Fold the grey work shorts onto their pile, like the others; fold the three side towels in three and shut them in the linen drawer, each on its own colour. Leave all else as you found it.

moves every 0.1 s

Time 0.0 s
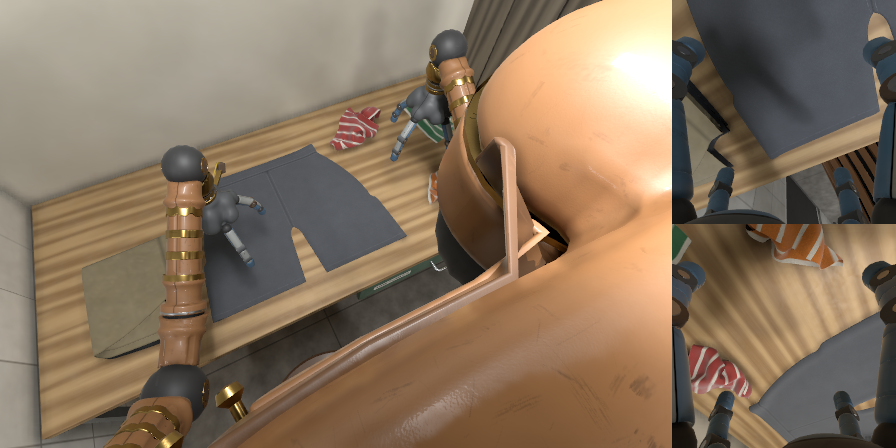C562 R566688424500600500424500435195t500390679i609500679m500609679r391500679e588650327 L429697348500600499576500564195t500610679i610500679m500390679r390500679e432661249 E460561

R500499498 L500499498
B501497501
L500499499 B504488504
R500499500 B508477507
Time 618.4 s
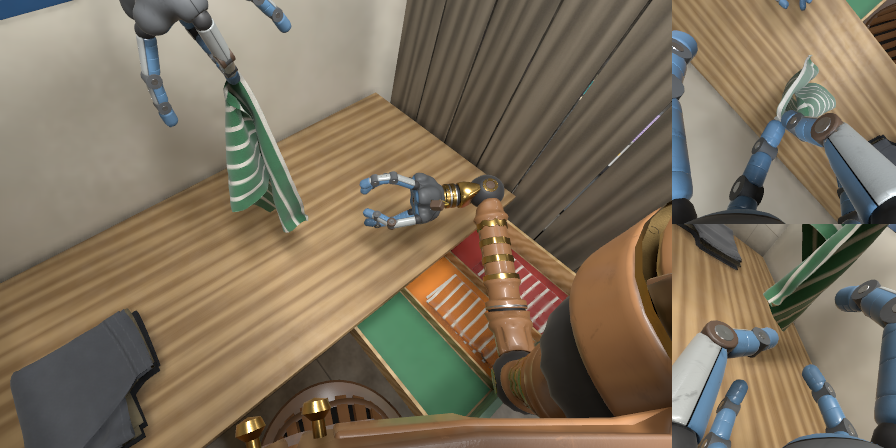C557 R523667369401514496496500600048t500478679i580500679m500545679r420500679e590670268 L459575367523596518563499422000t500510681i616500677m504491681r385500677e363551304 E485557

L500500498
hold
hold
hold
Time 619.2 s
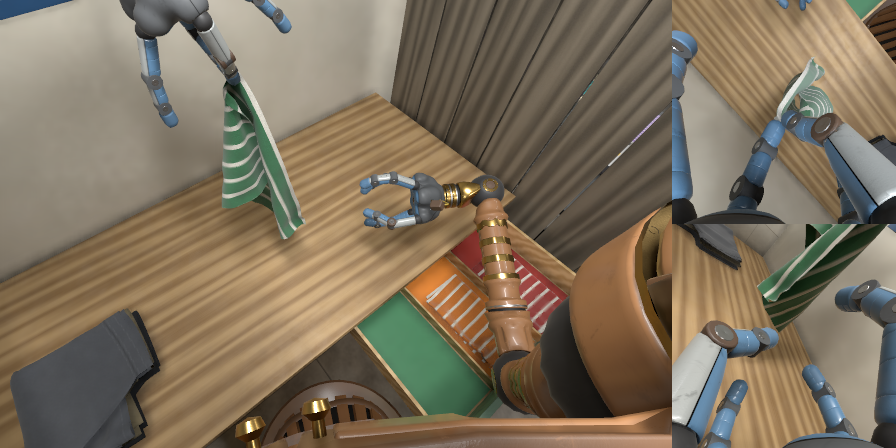C557 R523667369401514496496500600048t500478679i580500679m500545679r420500679e590670268 L459575367523596518563499422000t500510681i616500677m504491681r385500677e362551304 E485557

hold
hold
hold
hold
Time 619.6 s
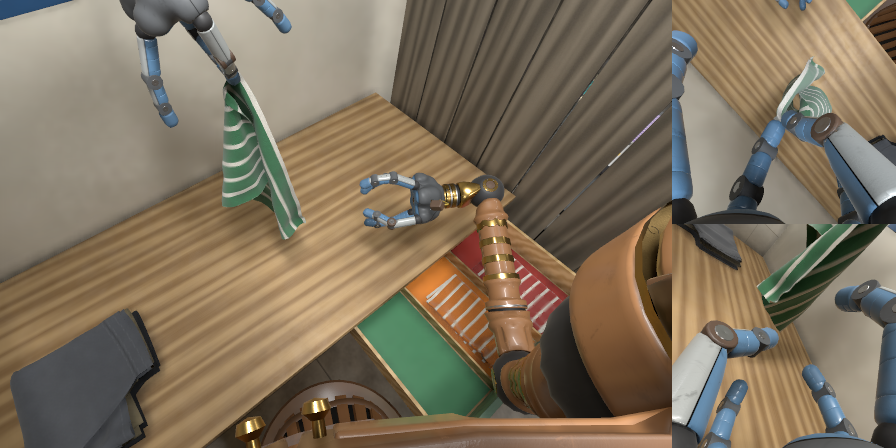C557 R523667369401514496496500600048t500478679i580500679m500545679r420500679e590670268 L459575367523596518563499422000t500510681i616500677m504491681r385500677e362551304 E485557

hold
hold
hold
hold
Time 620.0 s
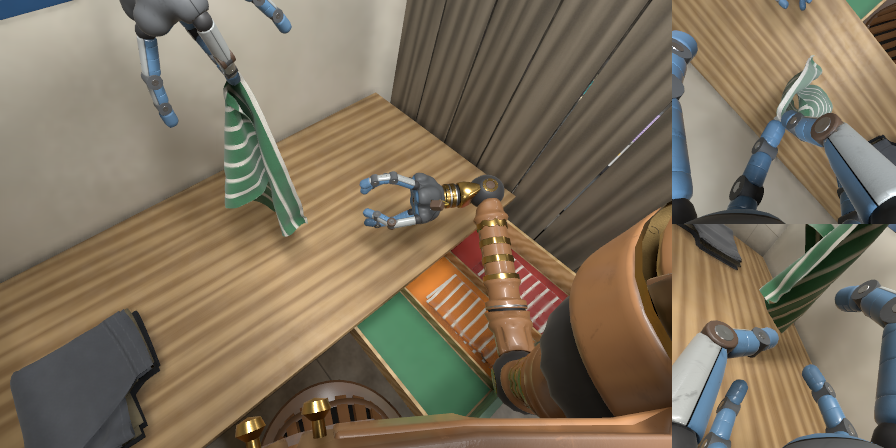C557 R523667369401514496496500600048t500478679i580500679m500545679r420500679e590670268 L459575367523596518563499422000t500510681i616500677m504491681r385500677e362551304 E485557

hold
hold
hold
hold
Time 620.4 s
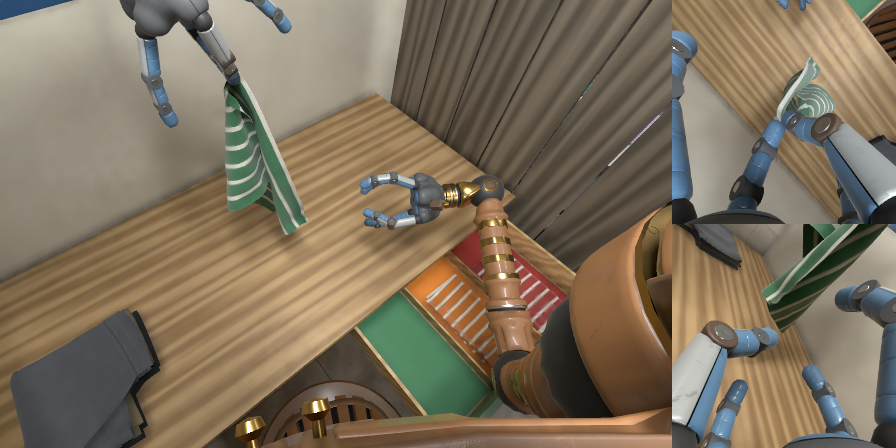C557 R523667369401514496496500600048t500478679i580500679m500545679r420500679e590670268 L459575367523596518563499422000t500510681i616500677m504491681r385500677e362551304 E485557

hold
hold
hold
hold
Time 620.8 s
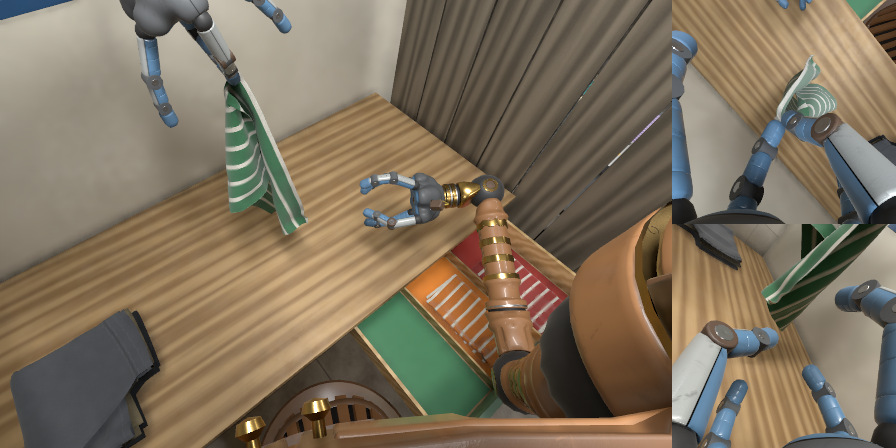C557 R523667369401514496496500600048t500478679i580500679m500545679r420500679e590670268 L459575367523596518563499422000t500510681i616500677m504491681r385500677e362551304 E485557

hold
hold
hold
hold
hold
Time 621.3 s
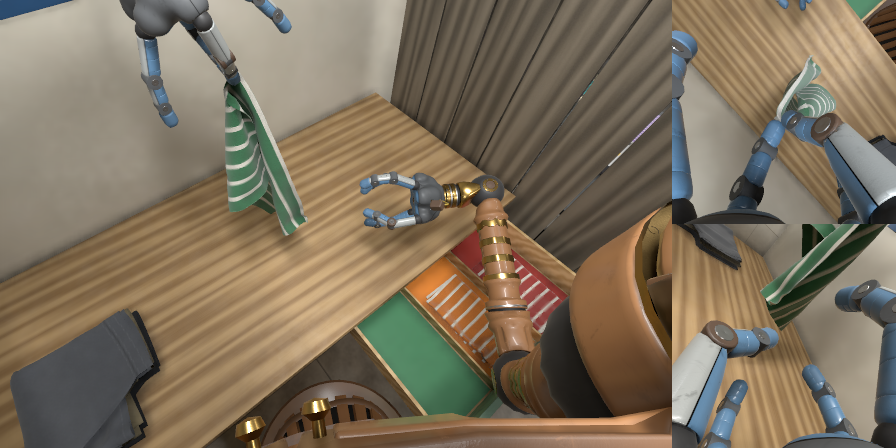C557 R523667369401514496496500600048t500478679i580500679m500545679r420500679e590670268 L459575367523596518563499422000t500510681i616500677m504491681r385500677e362551304 E485557

hold
hold
hold
hold
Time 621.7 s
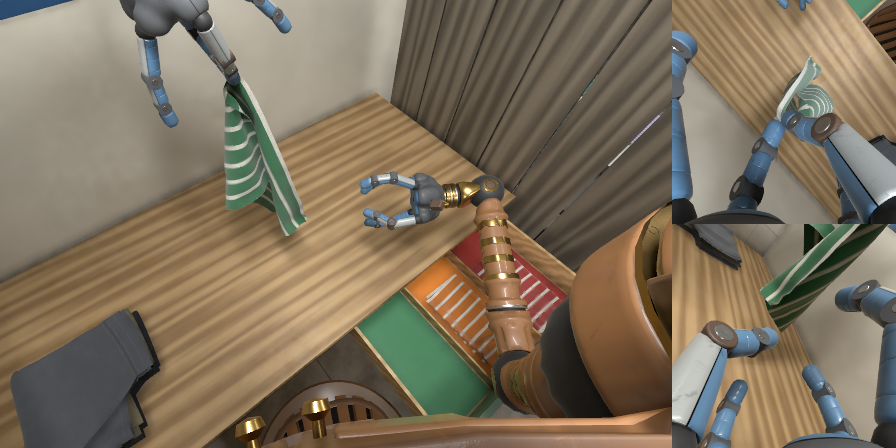C557 R523667369401514496496500600048t500478679i580500679m500545679r420500679e590670268 L459575367523596518563499422000t500510681i616500677m504491681r385500677e362551304 E485557

hold
hold
hold
hold
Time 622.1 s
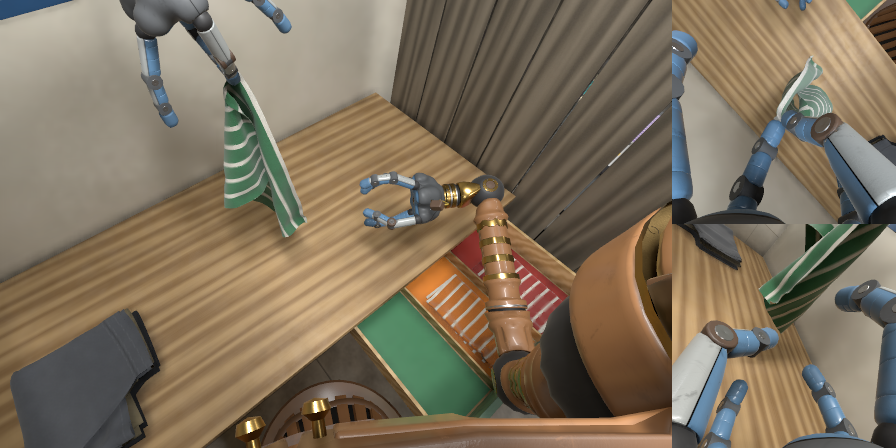C557 R523667369401514496496500600048t500478679i580500679m500545679r420500679e590670268 L459575367523596518563499422000t500510681i616500677m504491681r385500677e362551304 E485557

hold
hold
hold
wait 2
R495500500500497500500t500489500i558500485m500493499r442500484
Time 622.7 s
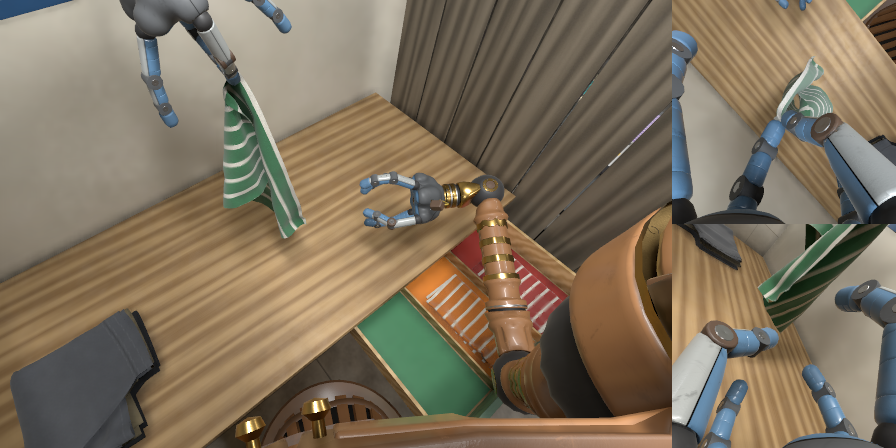C557 R523667369401514496496500600048t500478679i580500679m500545679r420500679e590670268 L459575367523596518563499422000t500510681i616500677m504491681r385500677e362551304 E485557

R488501503500493500500i566500479m500488499r434500478
R482503505500490500500i544500484r455500483e527483533
R478504505500488501500i514500490r483500488e530478540
R477504504500486501500i505500495r493500495e520479545
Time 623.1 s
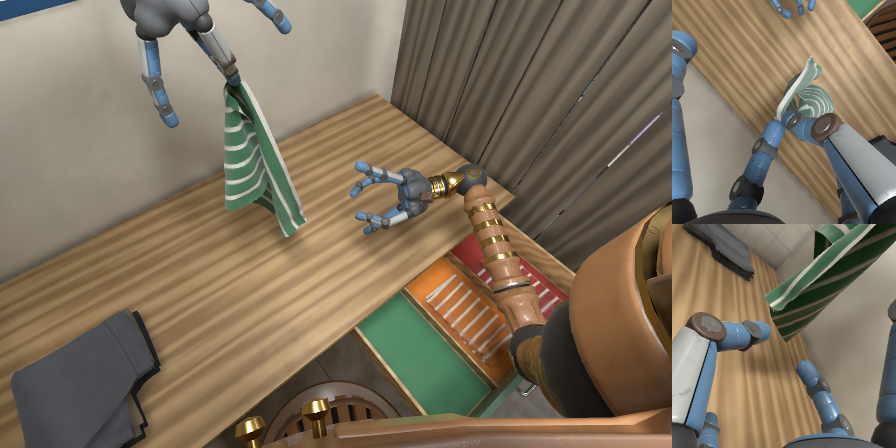C557 R516669371403513481481500598047t500467679i639500664m500534678r359500662e601664281 L459576367523596518563499422000t500510681i616500677m504491681r385500677e362551304 E485557

R476504503500486500500i509500492e508482547
R474503501500487501500e500484543
R474502500500489501500i505500496
R473502499500490501500i503500497
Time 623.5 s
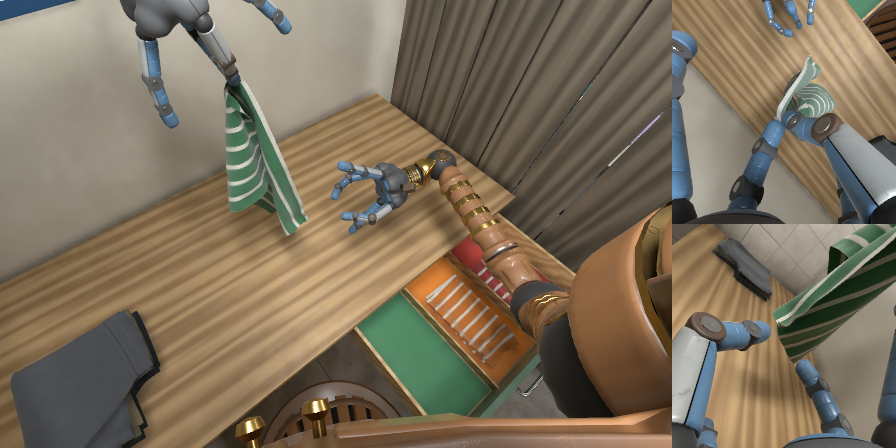C557 R505671371409512461460500592047t500467679i645500659m500533678r354500657e602656299 L459576367523596518563499422000t500510681i616500677m504491681r385500677e362551304 E485557

R473501498500491501500i501500499
R475502495500493500500i501500499
R476503492500494500500
R477502490500496500500e490497512
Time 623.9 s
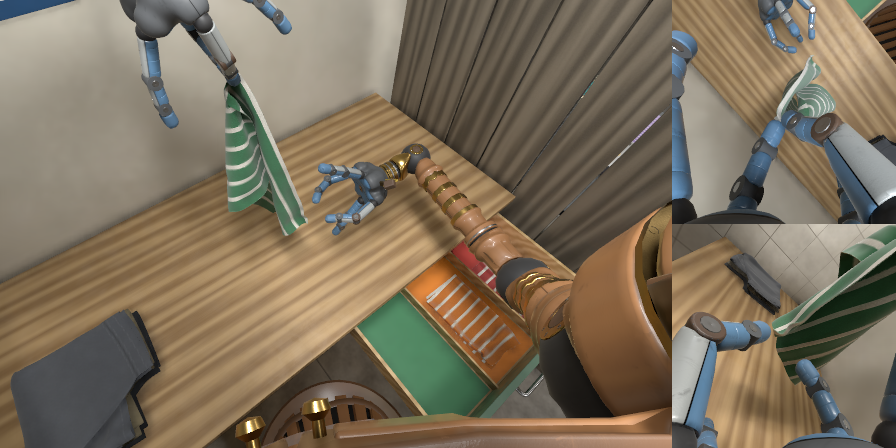C557 R494672370415511449449500586047t500467679i646500658m500533678r354500657e596654310 L460576367523596518563499422000t500510681i616500677m504491681r385500677e362551304 E485557

R478501489
R479501488
R479502486e486509493
R483502487
